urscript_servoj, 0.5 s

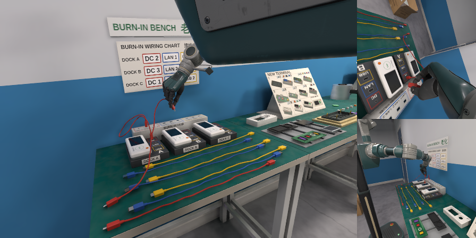R joints 74 68 -88 95 115 -50 -91, 536 -255 185, 37 -2 -93, -10 99 -6, 0, tips 16 36 124, 17 58 126, 7 45 63, -10 42 56, -22 42 51. Torso joints 772. Base. Camera -6 211 345, 70 -64 -31, -69 -72 -7
servoj([1.2861, 1.1914, -1.5369, 1.6523, 2.0004, -0.8808, -1.5884])
rq_move(255)
set_thumb([0.016, 0.036, 0.124])
set_index([0.017, 0.058, 0.126])
set_middle([0.007, 0.045, 0.063])
set_ring([-0.010, 0.042, 0.056])
set_little([-0.022, 0.042, 0.051])
set_torso([0.772])
set_base([0.000, 0.000, 0.0000])

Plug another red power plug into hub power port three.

servoj([1.1738, 1.0216, -1.6104, 1.5382, 1.7192, -0.2451, -1.4111])
set_thumb([0.019, 0.050, 0.119])
set_index([0.019, 0.042, 0.121])
set_ring([-0.010, 0.043, 0.056])
set_little([-0.021, 0.041, 0.051])
set_torso([0.775])
